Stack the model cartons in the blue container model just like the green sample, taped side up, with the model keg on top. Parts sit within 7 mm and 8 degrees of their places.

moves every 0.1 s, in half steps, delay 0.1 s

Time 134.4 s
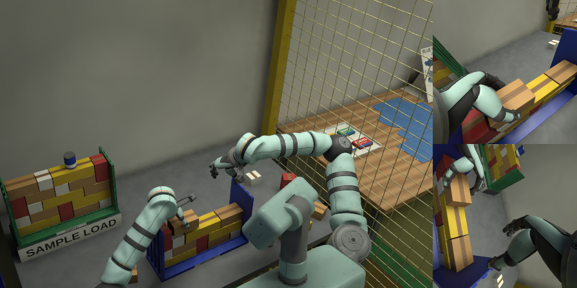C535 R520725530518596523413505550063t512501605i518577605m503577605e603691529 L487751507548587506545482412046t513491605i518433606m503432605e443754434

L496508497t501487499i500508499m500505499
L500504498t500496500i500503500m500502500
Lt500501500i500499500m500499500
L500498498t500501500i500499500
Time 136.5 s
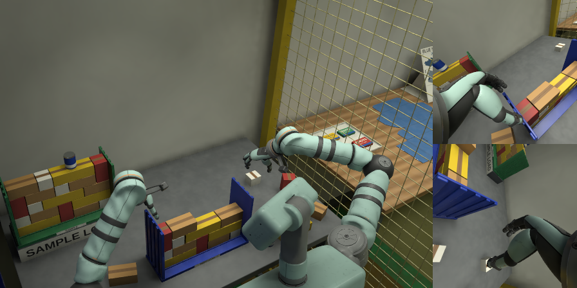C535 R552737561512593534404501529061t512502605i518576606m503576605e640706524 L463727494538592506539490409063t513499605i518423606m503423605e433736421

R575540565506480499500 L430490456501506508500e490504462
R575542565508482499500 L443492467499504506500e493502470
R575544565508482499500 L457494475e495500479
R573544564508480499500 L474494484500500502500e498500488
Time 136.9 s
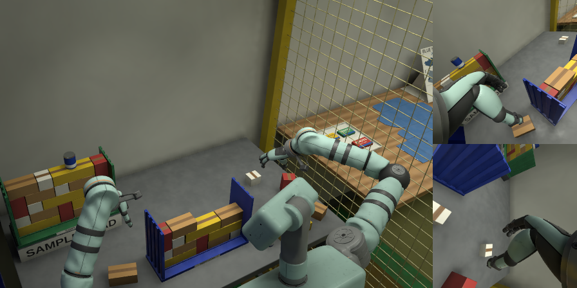C535 R568746576506592540401500515061t512502605i518576606m503576605e650709518 L447725484533594505535493407063t513499605i518423606m503423605e430737412

R571548564508482499500 Le500502498
R564552555506486499500 L501498496
R552554545504490499500
R534548530504494499500 L500498498
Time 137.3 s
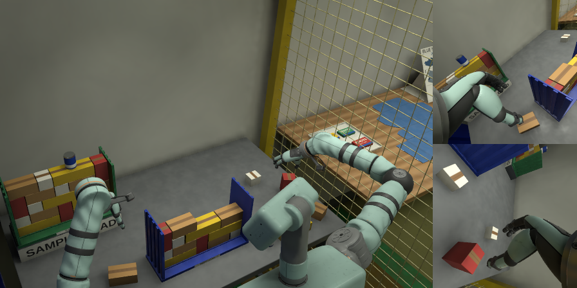C535 R583758591500590544400500502061t512502605i518576606m503576605e652713517 L444725482532595505535493407063t513499605i518423606m503423605e430737409

R518538513
R508524503
R502508500
hold
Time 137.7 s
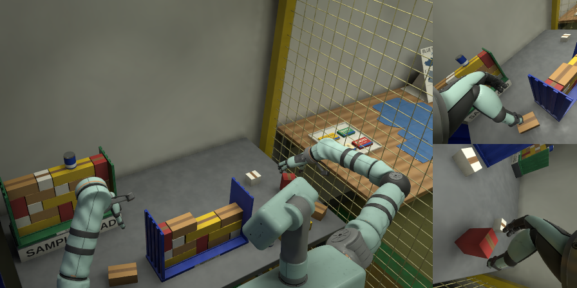C535 R588767596499589545400500499061t512502605i518576606m503576605e652717518 L444725482532595505535493407063t513499605i518423606m503423605e430737409

R501496496
hold
hold
hold
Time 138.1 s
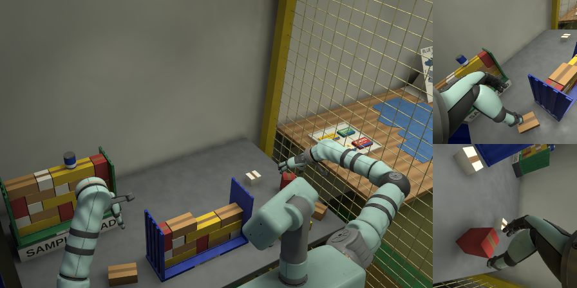C535 R588767596500589546400500499061t512502605i518576606m503576605e652717518 L444725482532595505535493407063t513499605i518423606m503423605e430737409

R496496497 L499498496
R497496495
hold
hold
R500496498
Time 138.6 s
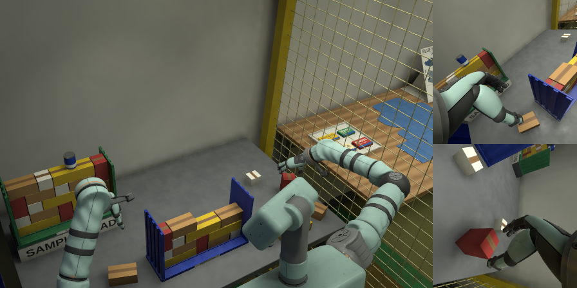C535 R588767595500589546400500499061t512502605i518576606m503576605e652717518 L444725482532595505535493407063t513499605i518423606m503423605e430737409

R500498498
R500512498
R500528498t500502500i500498500m500497500
R500534498t500508500i500492500m500492500
R501534496t500511500i500489500m500488500
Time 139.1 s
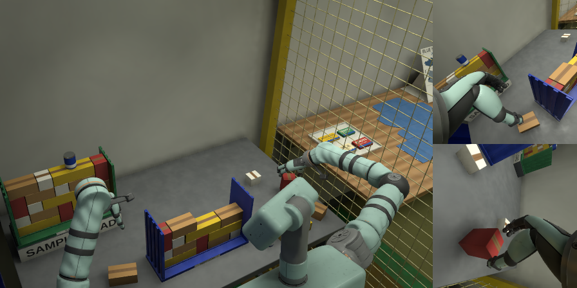C535 R588773595500589546400500499057t513504605i518574606m503573605e652719519 L444725482532595505535493407063t513499605i518423606m503423605e430737409

R501524496t500511500i500489500m500488500
R500514498t500510500i500488500m500491500
R500506498500498500500t501503500i500499500m500499500
Rt502510499i500497499m500498499
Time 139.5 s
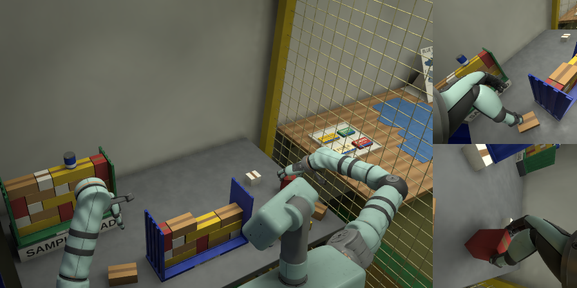C535 R587776595499589546400500499046t511508605i518566606m503567606e651721519 L443725482532595505535493407063t513499605i518423606m503423605e430737409

Rt503517497i500493498m500497498
Rt503518498i500491499m500495499
R500496498t502518498i500489499m501493499
R495476495
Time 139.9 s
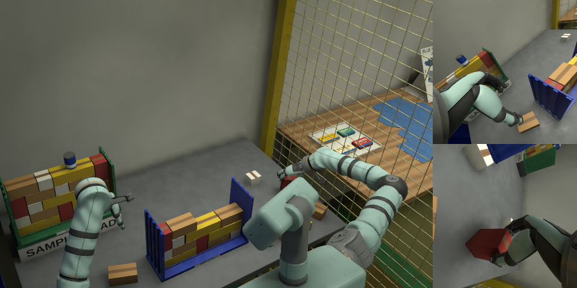C535 R588777595499589546400500498045t512510604i518567605m503568605e651721519 L444725482532595505535493407063t513499605i518423606m503423605e430737409

R483452491500502500500
R460432484500508500500
R439424476500514500500
R429420475500522500500
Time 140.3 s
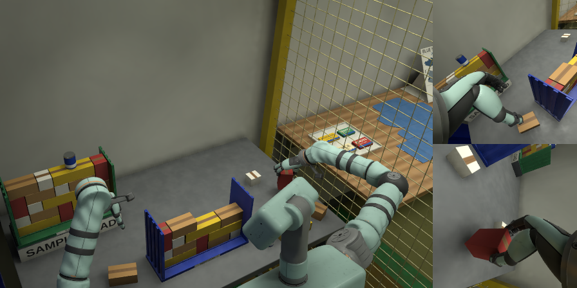C535 R581766593501589545400500502045t513510605i518567605m504567606e651718519 L444725482532595505535493407063t513499605i518423606m503423605e430737409

R427422474500528500500
R425426474500532502500
R425426472500534502500
R426426470500534502500
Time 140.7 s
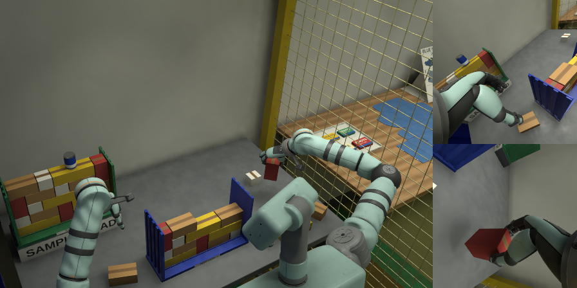C535 R563748587513589544404500527045t513510605i518567605m504567606e642712524 L444725482532595505535493407063t513499605i518423606m503423605e430737409

R424428470500534500500e430474531
R424430468500536500500
R425432464502536502500
R425436460500534500500
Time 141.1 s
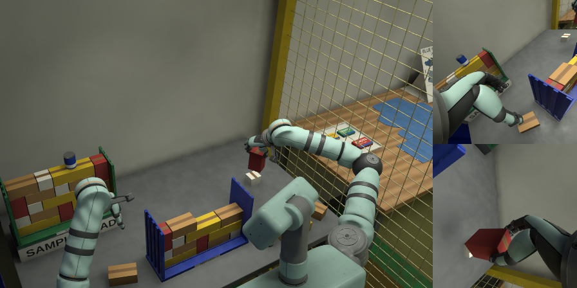C535 R549735581522589539413500549045t513510605i518567605m504567606e631707529 L443725482532595505535493407063t513499605i518423606m503423605e430737409

R424438454500534500500
R425442448500536500500
R429448440500534500500
R434458431502532500500
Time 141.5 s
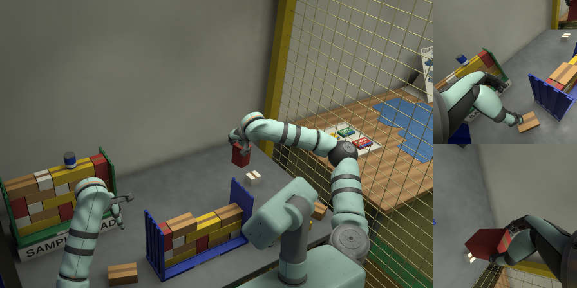C535 R532722570532589532429501571045t513510605i518567605m504567606e610698531 L443725482532595505535493407063t513499605i518423606m503423605e430737409

R439468424502530500500
R446482417500524500500
R457496412500516502500
R477514415500508502500
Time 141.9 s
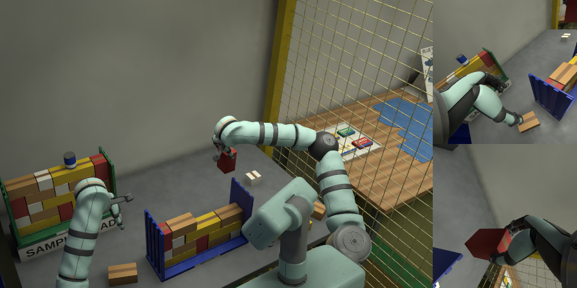C535 R519717552538589525445500583045t513510605i518567605m504567606e592687526 L443725482532595505535493407063t513499605i518423606m503423605e430737409

R500532423
R526552439
R544564452
R544564464
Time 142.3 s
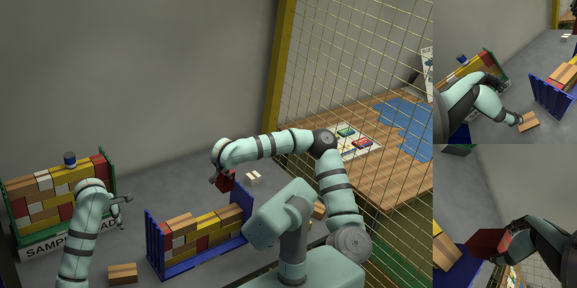C535 R521727537538589525447499585045t513510605i518567605m504567606e589682523 L443725482532595505535493407063t513499605i518423606m503423605e430737409

R534560475
R523548483
R514534490
R507516495
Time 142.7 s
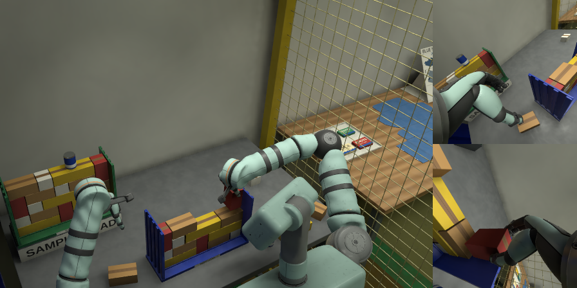C535 R527739532538589525447499585045t513510605i518567605m504567606e593685524 L443725482532595505535493407063t513499605i518423606m503423605e430737409

hold
R504498499
hold
R504498501
R508504503500498498500
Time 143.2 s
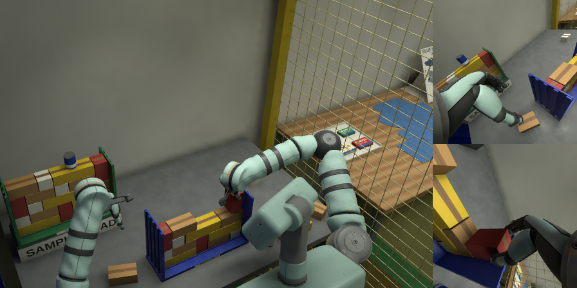C535 R528741532538589524447500585045t513510605i518567605m504567606e593685525 L443725482532595505535493407063t513499605i518423606m503423605e430737409

R511510508
R511508506500498498500
R510506504t502513499i499492499m500494499
R506504501t501505500i500497500m500498500
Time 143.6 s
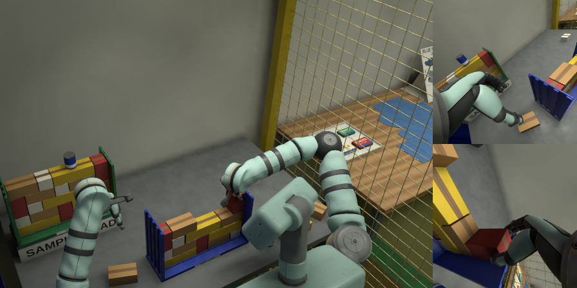C535 R529743533539588525445501584045t513510605i518567605m504567606e594687526 L443725482532595505535493407063t513499605i518423606m503423605e430737409

Rt500499500i500501500m500501500
Rt499499500i500502500m500502500
Rt499498500i500502500m500502500
Rt499498500i500502500m500503500
R502498498t500495500i500505500m500506500
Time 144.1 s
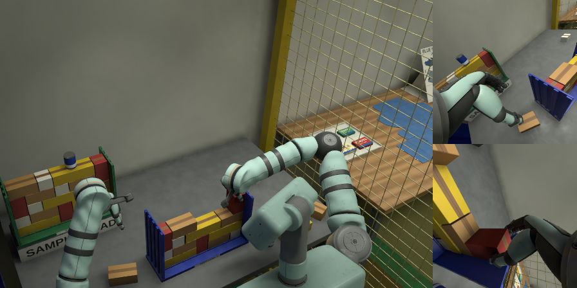C535 R529744533539588525445501584049t513507605i518569605m504569606e595687526 L443725482532595505535493407063t513499605i518423606m503423605e430737409

Rt500495500i500507500m500507500
hold
R504498499
R506498501
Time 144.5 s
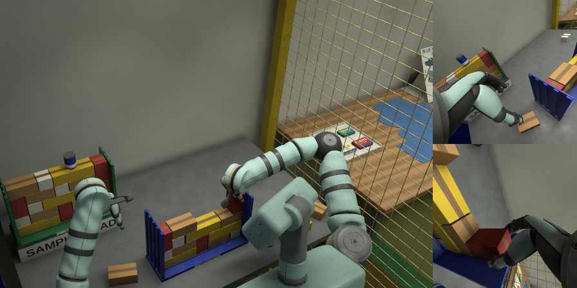C535 R529744533539588525445501584060t513503605i518576606m504576606e594687526 L443725482532595505535493407063t513499605i518423606m503423605e430737409

hold
R502498498i499500500
hold
hold
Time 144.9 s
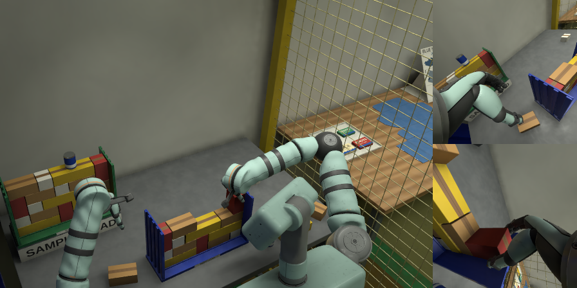C535 R530744533539588525445501584062t513502605i518577606m504577606e595688526 L443725482532595505535493407063t513499605i518423606m503423605e430737409

R504468499
R504436501
R508416513502506502500
R515410531501514506500
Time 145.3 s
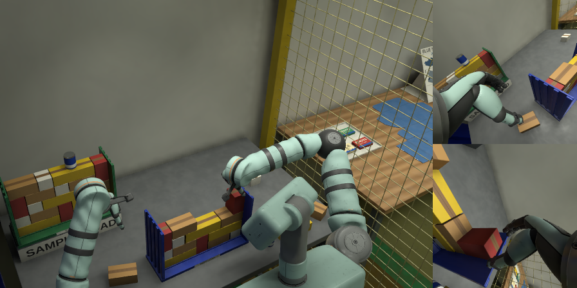C535 R530735534539589525446500584062t513502605i517576606m504577606e596684525 L443725482532595505535493407063t513499605i518423606m503423605e430737409

R520428550502522511500
R526452567504528513500
R527474569504530513500e517514509
R526490567506532515500
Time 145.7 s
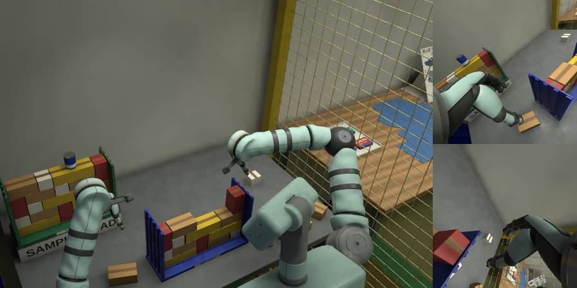C535 R534721546536591519462495592062t513502605i517576606m504577606e602680522 L443725482532595505535493407063t513499605i518423606m503423605e430737409

R524504563506534515500
R525516559506534515500
R523526556506532515500
R524532554506532515500
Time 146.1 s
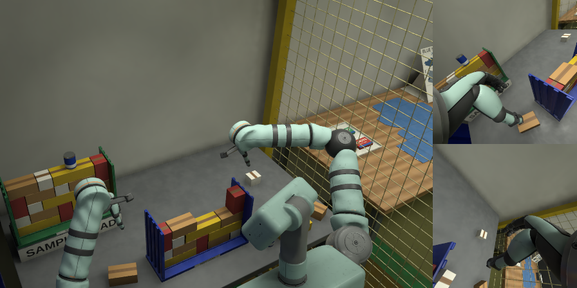C535 R538724560529595513488490599062t513502605i517576606m504577606e604683524 L443725482532595505535493407063t513499605i518423606m503423605e430737409

R522534554504532515500
R522536552504532515500
R522538550506534515500
R521540548506534515500
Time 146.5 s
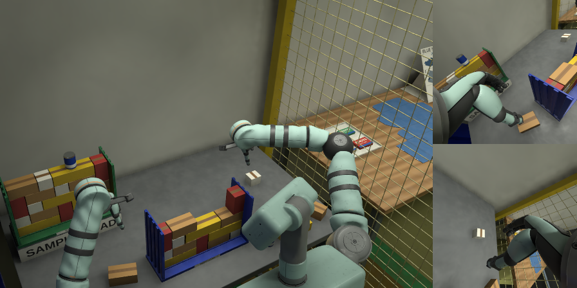C535 R543734574520598509519487597062t513502605i517576606m504577606e603689528 L443725482532595505535493407063t513499605i518423606m503423605e430737409

R521540546506532515500
R521542546506532515500
R521544546506532515500
R521544546506532515500
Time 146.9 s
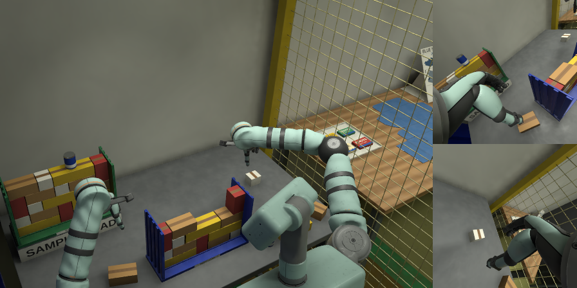C535 R546743584512599508541488590062t513502605i517576606m504577606e601693530 L443725482532595505535493407063t513499605i518423606m503423605e430737409

R519544544503532517500
R519544544503532517500
R520544542506532515500
R518548541506532515500
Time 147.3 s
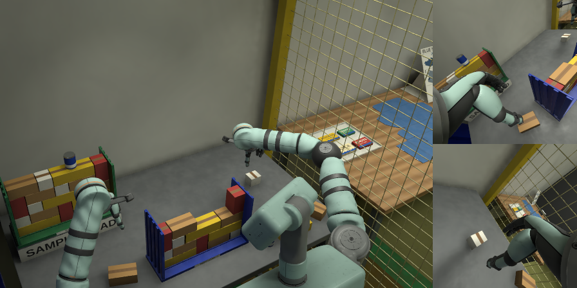C535 R550753594502600508564492577062t513502605i517576606m504577606e598700532 L443725482532595505535493407063t513499605i518423606m503423605e430737409

R519556544506532515500
R519562544506530513500
R518564537504524511500
R514562529503516509500
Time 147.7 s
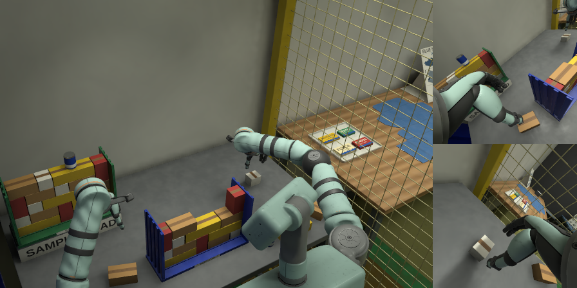C535 R553767604494599512581498559062t513502605i517576606m504577606e592710534 L443725482532595505535493407063t513499605i518423606m503423605e430737409

R509550518
R505534507502502502500
R502516500
hold
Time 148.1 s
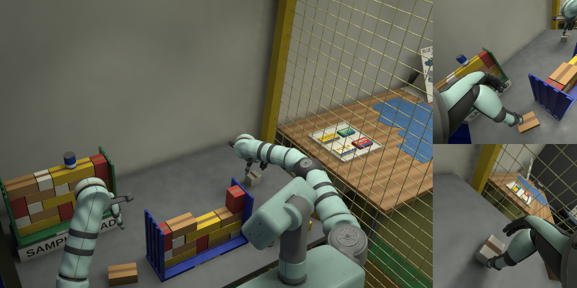C535 R554777608491599513584500554062t513502605i517576606m504577606e588719535 L443725482532595505535493407063t513499605i518423606m503423605e430737409

R503498496
hold
R503500496
R501514496
R500528498t500502500i500498500m500498500
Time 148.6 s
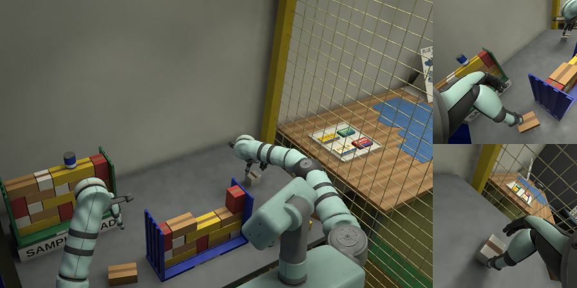C535 R554778608491599513584500554062t513502605i517576606m504577606e588719535 L443725482532595505535493407063t513499605i518423606m503423605e430737409

R502534498t500507500i500493500m500492500
R503532496t500511500i500489500m500488500
R503522496t500511500i500489500m500488500
R503512496t500510500i500489500m500487500
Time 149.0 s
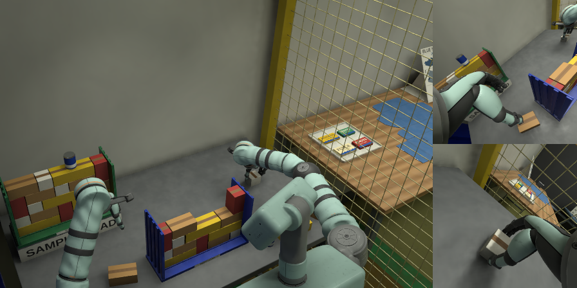C535 R554785609491599513584500554050t513507605i517571606m504570606e587724535 L443725482532595505535493407063t513499605i518423606m503423605e430737409

R503506496t500502500i500499500m500499499
R501504496500500500500t500509499i500496499m500498498
Rt500517498i500493499m500497498
Rt500517498i500491499m500495499
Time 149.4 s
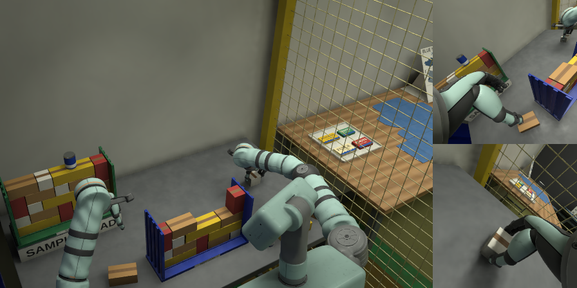C535 R554787608492599513584500554046t513508605i518567606m504567606e587725535 L443725482532595505535493407063t513499605i518423606m503423605e430737409

R502496498t501518498i500489499m500493499
R501470496m500492499
R496440489500498500500
R484420471500490500500e516444501
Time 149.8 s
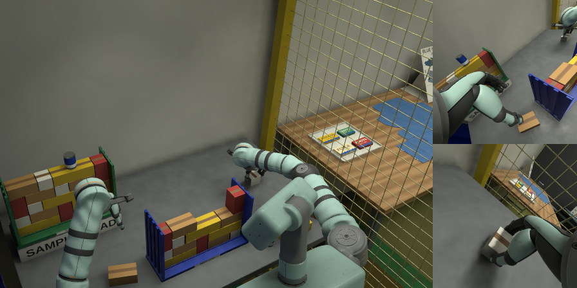C535 R554785608492599513584500554045t513509605i518567606m504567605e587724535 L443725482532595505535493407063t513499605i518423606m503423605e430737409

R471412455500482500500
R460418443500474500500
R453432438498468500500
R451444440498464500500
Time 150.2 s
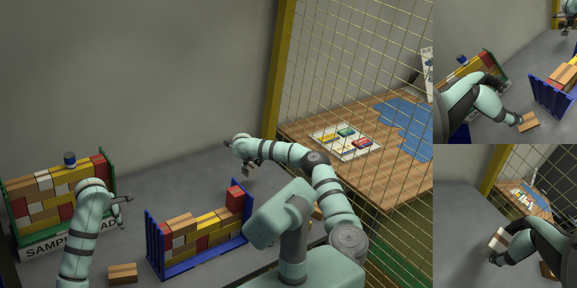C535 R548768600490599513576499565045t513509605i518567606m504567605e594710534 L443725482532595505535493407063t513499605i518423606m503423605e430737409

R453452440498462500500
R453454440498462500500
R451454438498462502500
R453456436498462502500
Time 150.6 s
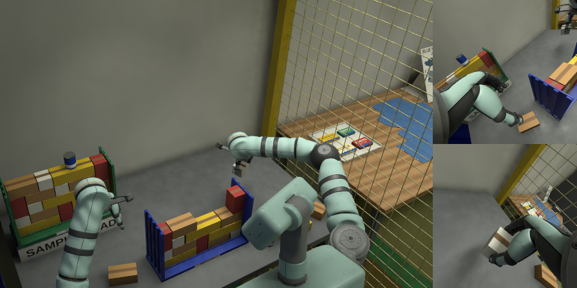C535 R537757586488599509555499584045t513509605i518567606m504567605e598702533 L443725482532595505535493407063t513499605i518423606m503423605e430737409

R453458436500462500500
R451458438500462500500
R453460438498462500500
R453460436498462500500
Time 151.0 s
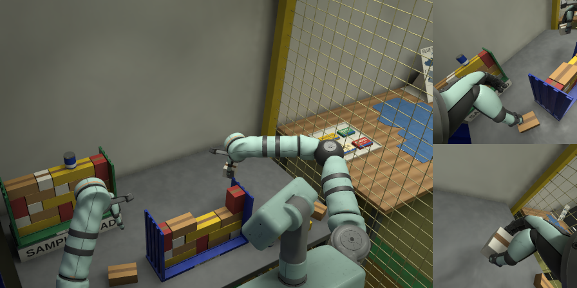C535 R526748572485599505529499596045t513509605i518567606m504567605e599697531 L443725482532595505535493407063t513499605i518423606m503423605e430737409

R456462432498462502500
R459468429498462502500
R461474427500464500500
R464480423500464500500
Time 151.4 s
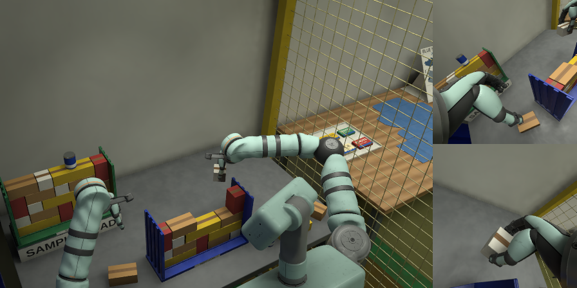C535 R516740557485599500499500600045t513509605i518567606m504567605e598694530 L443725482532595505535493407063t513499605i518423606m503423605e430737409

R468486420498462502500
R472492419498462502500
R477498415498462500500
R478508409500464500500
